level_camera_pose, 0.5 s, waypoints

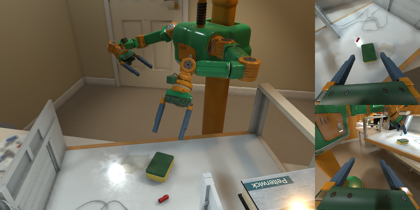R -85 458 1077, 72 33 -61, -67 10 -73, 80. L 15 474 599, -32 71 -63, -88 1 47, 80. Camera 627, -2 52 85, 100 4 0
R479615519572533439433510427080 L504619400468571437412501547080

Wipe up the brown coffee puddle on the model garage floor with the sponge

done
